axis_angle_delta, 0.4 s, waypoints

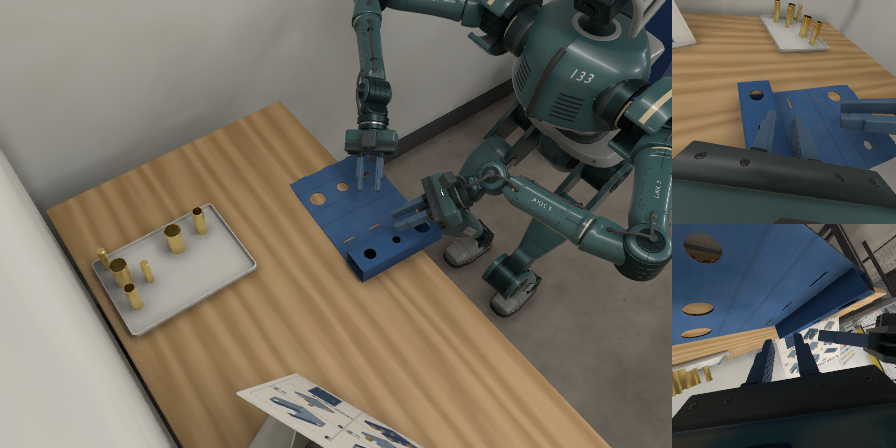R 548 -83 70, 55 66 -50, -68 71 19, 28. L 557 29 79, 78 -39 -50, -46 -89 -3, 22. Base. Camera 1135 513 1099, -37 -44 -82, -80 60 4

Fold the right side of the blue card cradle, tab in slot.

right position: -2.6 -2.0 0.7; rotation: 0.80 0.11 -0.58 27.4
left position: 5.0 0.3 -0.4; rotation: 0.21 0.77 -0.60 9.6
base: 0.0 0.0 0.0
